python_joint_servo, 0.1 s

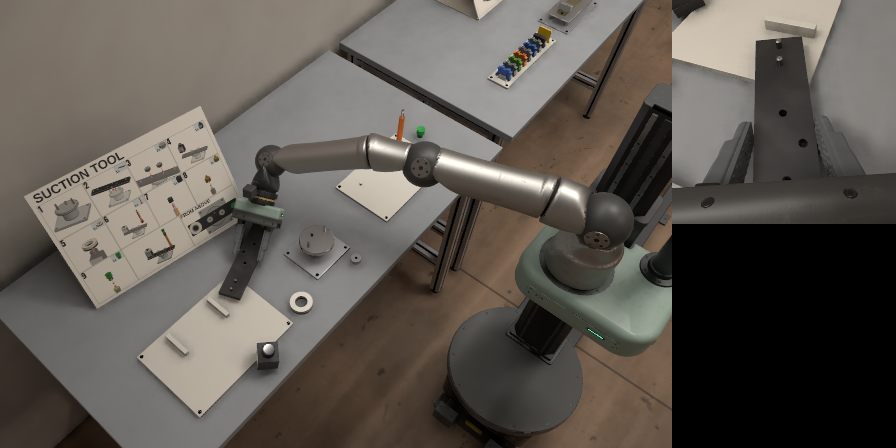R joints 75 85 36 28 17 73 80, 489 -604 28, 73 32 -61, 41 -91 1, 52. Torso joints 492. Base. Camera 971 69 1249, -45 -38 -81, -66 75 1
arm.servo_j([1.312, 1.483, 0.632, 0.495, 0.303, 1.269, 1.389])
arm.gripper.move(0.052)
torso.move(0.492)
base.move(0.000, 0.000, 0.000)

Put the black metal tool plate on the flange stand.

arm.servo_j([1.401, 1.354, 0.641, 0.749, 0.327, 1.141, 1.383])
arm.gripper.move(0.042)
